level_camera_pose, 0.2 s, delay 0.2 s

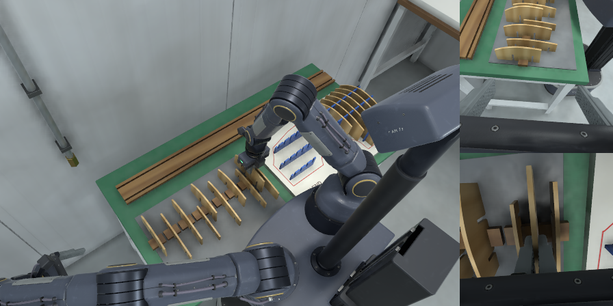R 142 1137 694, 0 100 -1, 80 1 61, 5. L -322 980 270, 61 64 46, 61 0 -79, 110. Base. Camera 1191, 5 83 56, 100 -5 0
R535784423500600499580501561005 L419745317561564546561500421110 B500500500

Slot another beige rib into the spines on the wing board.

R536771424500600500580501561000
